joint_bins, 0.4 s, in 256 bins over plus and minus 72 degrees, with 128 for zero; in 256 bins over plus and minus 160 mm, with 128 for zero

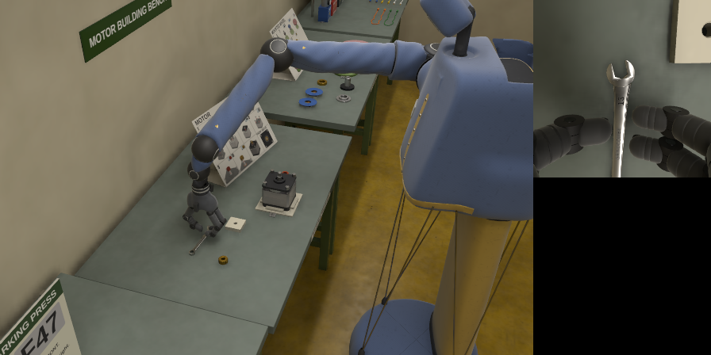R joints 97 -5 -125 68 -58 20 1, 850 165 25, -2 1 -100, -97 25 2, 17, tips 0 -21 159, 15 18 161, -15 18 160. Torso joints 752. Base. Camera 416 1676 1319, 11 -82 -56, -99 -14 0

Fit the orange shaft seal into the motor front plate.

137 144 132 155 126 120 133 46 128 128 128 128 128 127 128 128 128 128 128 128 128
